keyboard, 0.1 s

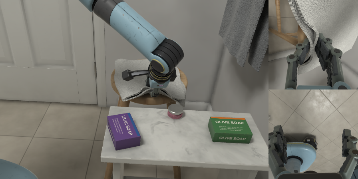R -260 323 -218, 0 100 1, -73 0 -68, 104. L 77 474 709, -5 82 57, -9 -57 82, 10. Camera 955, 2 56 83, 100 -4 0

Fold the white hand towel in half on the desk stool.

L> f2 s3 x10
